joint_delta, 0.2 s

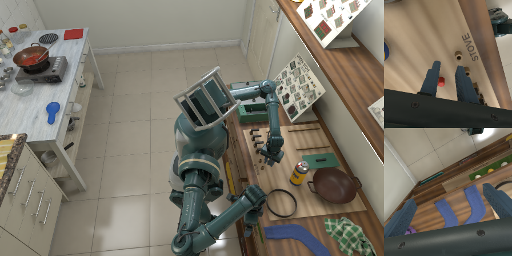R joints 43 94 -13 130 -67 110 -138, 271 -366 297, 0 0 -100, 0 100 0, 110. L joints 98 24 -110 108 -90 76 -32, 402 69 102, 3 7 -100, -90 43 0, 26. Torso joints 431. Base. Camera 139 -852 1390, -12 65 -75, 99 16 -1

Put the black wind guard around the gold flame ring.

R500501500500501499500500 L473417521421508493417500 B500500500
